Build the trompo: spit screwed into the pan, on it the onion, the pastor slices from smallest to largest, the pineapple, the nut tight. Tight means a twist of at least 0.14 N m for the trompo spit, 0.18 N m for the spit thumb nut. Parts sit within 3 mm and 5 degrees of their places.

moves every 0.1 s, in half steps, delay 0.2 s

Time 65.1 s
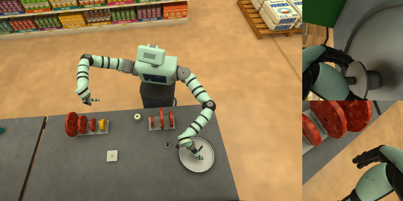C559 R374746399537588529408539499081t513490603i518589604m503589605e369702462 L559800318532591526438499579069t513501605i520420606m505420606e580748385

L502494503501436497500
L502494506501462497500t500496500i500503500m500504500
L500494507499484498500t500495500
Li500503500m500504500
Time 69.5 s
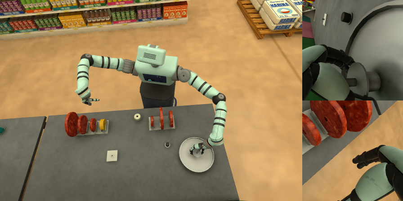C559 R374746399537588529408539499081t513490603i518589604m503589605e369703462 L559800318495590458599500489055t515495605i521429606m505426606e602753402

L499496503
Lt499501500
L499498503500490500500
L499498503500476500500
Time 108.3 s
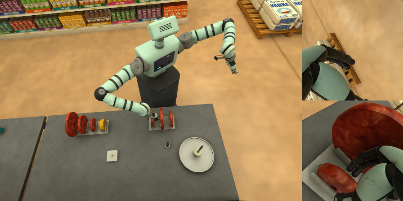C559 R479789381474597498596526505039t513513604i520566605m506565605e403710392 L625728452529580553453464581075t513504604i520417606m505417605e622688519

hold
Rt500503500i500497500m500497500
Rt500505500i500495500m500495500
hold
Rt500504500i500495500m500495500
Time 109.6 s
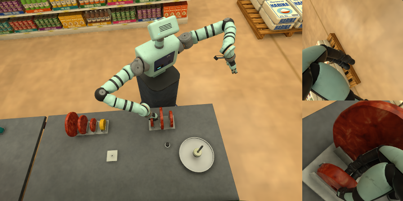C559 R479790381474597498596526505019t513522605i520553606m506553606e404711392 L625728452529580553453464581075t513504604i519417606m505417605e622688519

Rt501517495i499493498m499493497
Rt501515495
Rt501515495i499491497m500491497
hold
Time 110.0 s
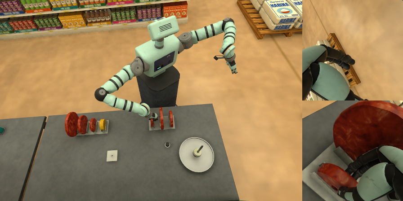C559 R479791381474597498596526505017t513524604i520554605m505553605e404711392 L625728452529580553453464581075t513504604i520417606m505417605e622688519

R498496501
R498490501
R498482501
R499472503
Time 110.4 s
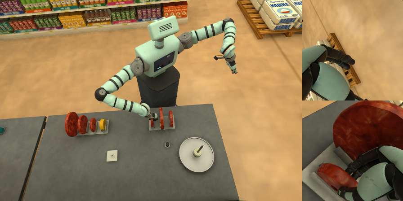C559 R479790381474597498596526505016t513524604i520553605m506553605e404711392 L625728452529580553453464581075t513504604i520417606m505417605e622688519

R498464504500500500500
R499460503
R498460501
R498470501
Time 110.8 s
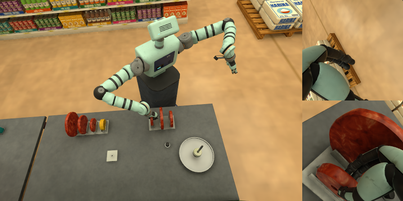C559 R479784381474597498596526505016t513524604i520553605m506553605e403708393 L625728452529580553453464581075t513504604i520417606m505417605e622688519

R498482501
R499490503
R501494502
hold
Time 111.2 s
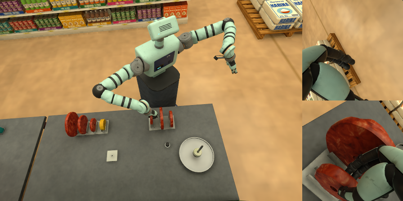C559 R479779381474597498596526505016t513524604i520553605m506553605e402705395 L625728452529580553453464581075t513504604i520417606m505417605e622688519

hold
R498490494499492503500
R496480481498484508500
R497466463499472516500
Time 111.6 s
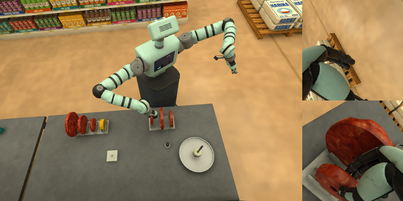C559 R479779381474596498596526506016t513524604i520553605m506553605e402705395 L625728452529580553453464581075t513504604i520417606m505417605e622688519

R499456450495458521500
R504450446492450523500e547498465
R507448447490448524500
R512446448487448524500
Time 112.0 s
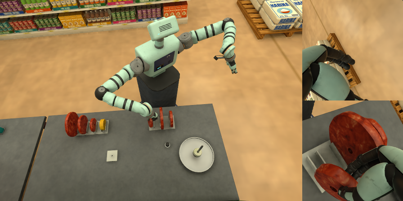C559 R478772371464593488588538529016t513524604i520553605m506553605e406706391 L625728452529580553453464581075t513504604i520417606m505417605e622688519

R516448450486448522500
R517450451482446520500
R521454454481446518500
R525454456480446516500
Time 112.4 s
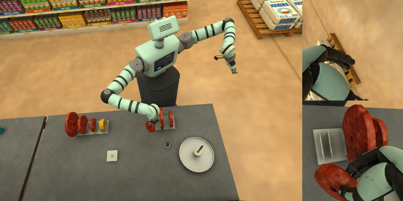C559 R481761358459584464563554556016t513525604i520553605m506553605e417704384 L625728452529580553453464581075t513504604i520417606m505417605e622688519

R529456458477446513500
R533458460476446512500
R534458462477446509500t502515496m499491496
R538460464475446505500
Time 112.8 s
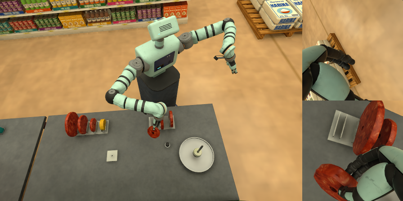C559 R488751347472573437530569566016t513525604i520553605m506553605e426700381 L625728452529580553453464581075t513504604i520417606m505417605e622688519

R541464464475446503500
R544466465476446500500
R545468466474446498500
R549470469475446495500
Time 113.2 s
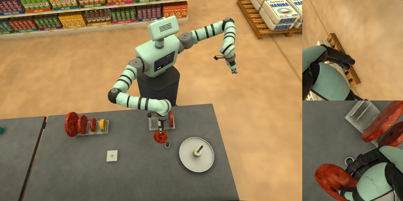C559 R497743338499559420501580559016t513524604i520553605m505552605e431697380 L625728452529580553453464581075t513504604i520417606m505417605e622688519

R552472469475448493500
R553476471476448490500
R556480471476446490500e501512497
R558482472478446486500e502514496
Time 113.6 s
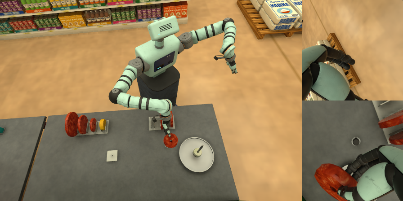C559 R510737330535544417483590541016t513524604i520553605m505552605e432697379 L625728452529580553453464581075t513504604i520417606m505417605e622688519

R561486475477448482500
R565492477478448479500
R566498479481448476500
R567506481483448473500
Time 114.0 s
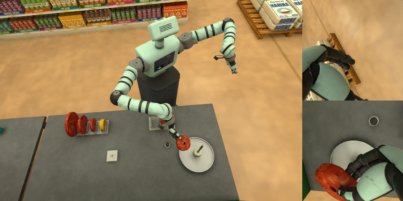C559 R525734324569526433481597518016t514524604i520553605m505552605e433700378 L625728452529580553453464581075t513504604i520417606m505417605e622689519

R568514482484450470500
R566524486484454467500
R561532490487460467500
R541530493491472472500
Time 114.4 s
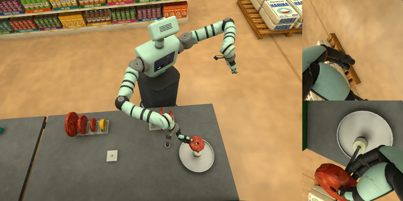C559 R542736320593503463497600502016t514524604i520553605m505552605e438711375 L625728452529580553453464581075t513504604i520417606m505417605e622689519

R523522498494484480500
R508510502498494490500
hold
R499496503
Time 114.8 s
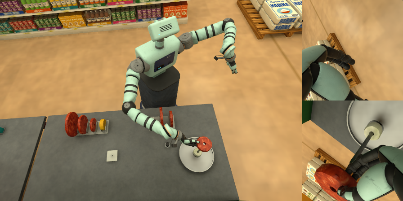C559 R550742319597486482514599497016t514524604i520553605m505552605e446725374 L625728451529580553453464581075t513504604i519417606m505417605e622689519

hold
R499498503499500498500
R499502503
R499508503496500498500
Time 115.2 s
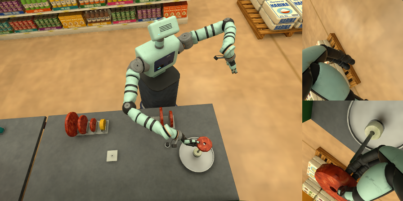C559 R550742319597485481515599497016t514524604i520553605m505552605e446726374 L625728452529580553453464581075t513504604i520417606m505417605e622689519

R498516504493500497500
R498526504493500497500
R499530503
R498532501
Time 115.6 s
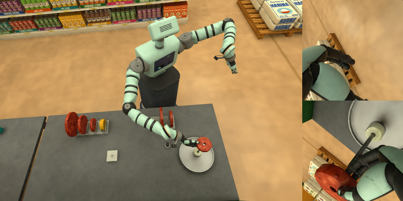C559 R551745320597483482516598494016t514524604i520553605m505552605e446728375 L625728452529580553453464581075t513504604i520417606m505417605e622689519

R499538503t500515495
R498548504
R497558502
R499568503
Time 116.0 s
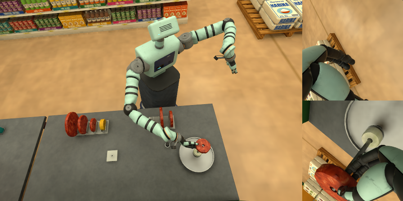C559 R551754320597482482517598493016t513524604i520553605m505552605e446734376 L625728452529580553453464581075t513504604i520417606m505417605e622689519

R499572503
R498572501
R497570502
R498564504
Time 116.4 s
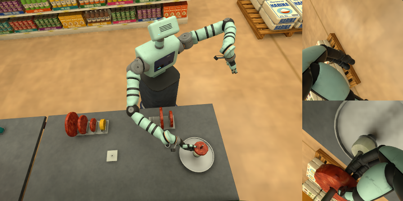C559 R551770320597482483517598493016t513524604i520553605m505552605e449743378 L625728452529580553453464581075t513504604i520417606m505417605e622689519

R498554504
R498538501
R499522503
R499506503t500511497i499494499m500494498
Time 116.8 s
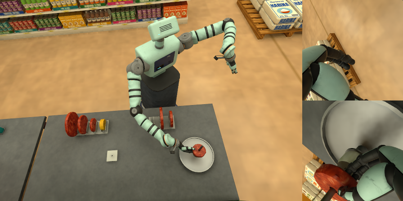C559 R550784320597482483517598493016t513524604i520553605m505552605e453752381 L625728452529580553453464581075t513504604i519417606m505417605e622689519

Rt500504499i499498499m500498499
R498492501t500499500i500501500m500501500
R497486502i500502500m500502500
R495482503t500499500i500502500m500502500
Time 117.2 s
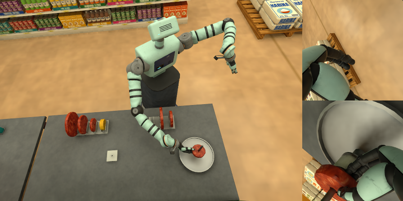C559 R550787320597482482517598493017t513523604i520553605m505552605e455753383 L625728452529580553453464581075t513504604i520417606m505417605e622689519

R492488506t500498500i500502500m500502500
R489494505t500495500i500505500m500506500
R480500506t500492500i500509500m500510500
R474506508t500494500
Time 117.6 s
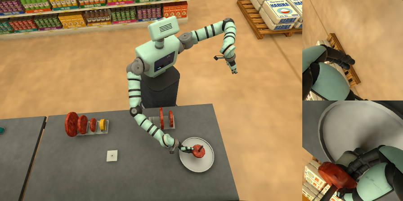C559 R549785320597482482517598493023t513521605i520556605m505556605e453752382 L625728452529580553453464581075t513504604i520417606m505417605e622689519

R477506506t500497500i500504500m500504500
R481502504i500501500
R488500504m500499500
hold
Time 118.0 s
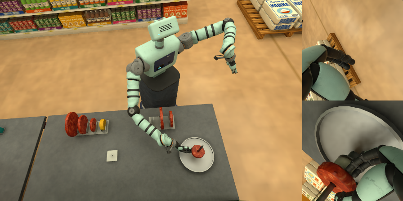C559 R545786321597482482517598493038t513515605i520565605m505565605e449753383 L625728452529580553453464581075t513504604i520417606m505417605e622689519

Ri500499500
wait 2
R489496505
R475496505500498500500
R451494500502494503500
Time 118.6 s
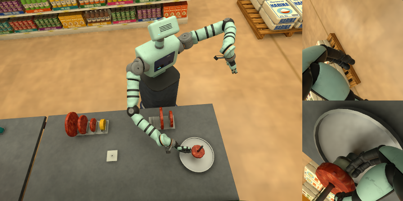C559 R544787321597482482517598493037t513515605i520564605m505564605e447754383 L625728452529580553453464581075t513504604i520417606m505417605e622689519

R427488492505488507500
R404484481506480513500
R391482473508474519500
R386478476510474522500
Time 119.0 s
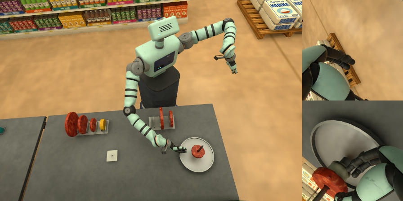C559 R534786321598485486515599495037t513515605i520564605m505564605e440752383 L625728452529580553453464581075t513504604i520417606m505417605e622689519

R384476483510474525500t500499500i500501500m500501500
R381478490507478527500
R380480498505482528500
R380480505506484530500t500499500m500501500
